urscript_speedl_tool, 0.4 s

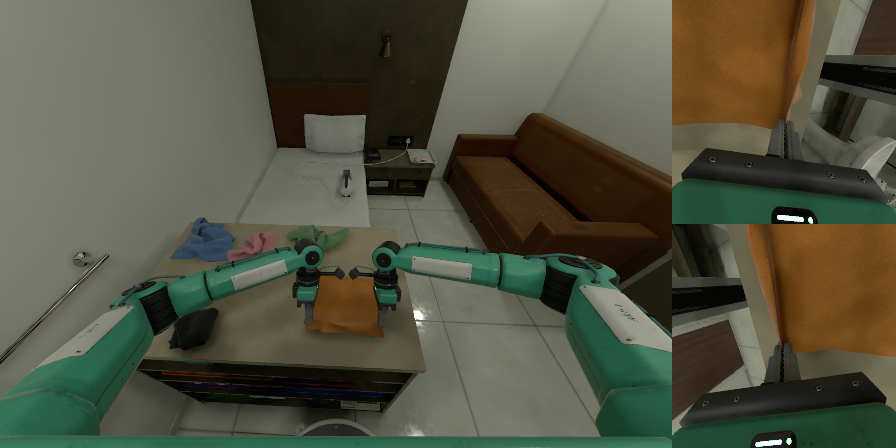R 135 664 298, -4 87 -49, 3 49 87, 2. L -80 662 304, -1 87 -50, -4 -50 -86, 3. Base. Head 0 42. Camera 1520, 0 67 74, 100 0 0

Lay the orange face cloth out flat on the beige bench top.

speedl(in_tool([-0.001, -0.026, 0.031, 0.08, -0.03, 0.01]), a=5) # right
rq_move(255) # right
speedl(in_tool([0.001, 0.027, 0.029, -0.07, -0.01, -0.01]), a=5) # left
rq_move(255) # left
set_base([0.000, 0.000, 0.000])
set_head([0.00, 0.00])
